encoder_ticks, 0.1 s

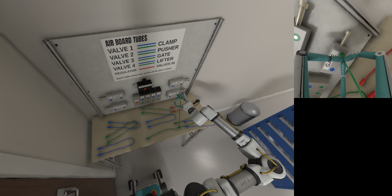R joints 80 93 -66 114 -134 29 48, 698 -450 119, 95 0 -31, -31 0 -95, 4, tips 0 -6 166, 8 6 166, -8 5 166. Torso joints 201. Base. Head -16 53. Camera 216 -31 862, 57 -16 -80, -28 -96 -1
2961,3103,1293,3341,527,2374,2597,4,0,-6,166,8,6,166,-8,5,166,201,0,0,2048,1861,2654

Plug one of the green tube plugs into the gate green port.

2961,3084,1296,3318,537,2374,2579,0,0,-3,165,2,1,164,-2,1,164,201,0,0,2048,1860,2655
